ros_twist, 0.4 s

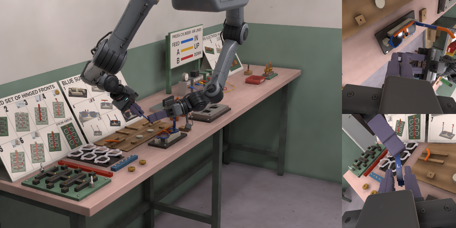R 295 -52 125, 63 73 -26, 68 -68 -27, 22. L 336 -25 152, -24 -65 -72, -36 -63 69, 5. Base. Camera -836 1622 776, 50 -81 -30, -85 -52 -1

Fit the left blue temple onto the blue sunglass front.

right_twist: {linear: {x: -0.050, y: -0.061, z: 0.024}, angular: {x: 0.00, y: 0.00, z: 0.00}}
right_gripper: {position: 0.022}
left_twist: {linear: {x: 0.000, y: 0.000, z: 0.000}, angular: {x: 0.00, y: 0.00, z: 0.00}}
left_gripper: {position: 0.000}
cmd_vel: {linear: {x: 0.000, y: 0.000}, angular: {z: 0.000}}
